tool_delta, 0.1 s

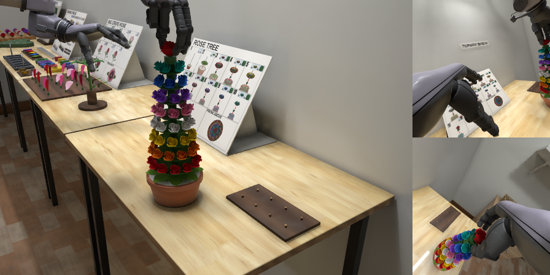R -68 124 758, -1 100 -1, 60 0 -80, 44, tips 15 16 124, 23 75 126, 5 76 126, -11 40 60, -27 39 55. L -284 210 1095, 58 75 -32, -81 56 -17, 96, tips 15 12 123, 26 -105 124, 5 -106 125, -16 -106 122, -40 -102 103. Base. Camera 468, 0 39 92, 100 0 0

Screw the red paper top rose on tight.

R500500500500501471501t500501500i501502499m500501499r500500504l500499504 L500500500t500500500i500500500m500500500
